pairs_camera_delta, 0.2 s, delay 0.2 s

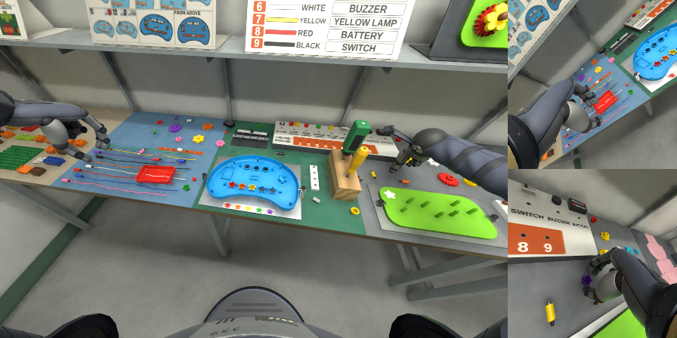R 553 -9 680, 0 66 75, 75 -50 43, 29, tips 15 25 125, 24 69 126, 6 69 126, -10 40 66, -21 39 60. L -360 -43 391, 0 66 75, -24 73 -64, 25, tips 16 -26 125, 24 -67 125, 7 -67 126, -10 -40 66, -21 -39 60. Base. Head 0 49. Camera 535, 0 -66 -75

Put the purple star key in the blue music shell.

R: position x=+1 y=+6 z=+7 rotation rx=-0.1 ry=-0.1 rz=+0.0 grip=+1 thumb thumb_x=+0 thumb_y=-1 thumb_z=+0 index index_x=+0 index_y=+0 index_z=+0 middle middle_x=+0 middle_y=+0 middle_z=+0 ring ring_x=+0 ring_y=+0 ring_z=+0 little little_x=+1 little_y=+0 little_z=-1 | L: position x=+0 y=+0 z=+0 grip=+1 thumb thumb_x=+0 thumb_y=+1 thumb_z=+0 index index_x=+0 index_y=+0 index_z=+0 middle middle_x=+0 middle_y=+1 middle_z=+0 ring ring_x=+0 ring_y=+0 ring_z=+0 little little_x=+0 little_y=+0 little_z=+0 | base forward=+0 left=+0 turn_left=+0.0 | head pan=+0.1 tilt=-0.2
